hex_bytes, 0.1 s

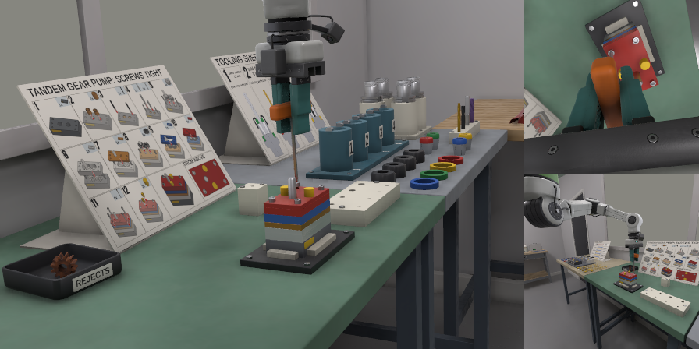R 37 146 1000, 0 100 0, 72 0 -69, 21. Base. Camera 1169, -1 21 98, 100 6 0

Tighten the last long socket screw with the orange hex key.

8047FD81A80A7F781CFFF800800800
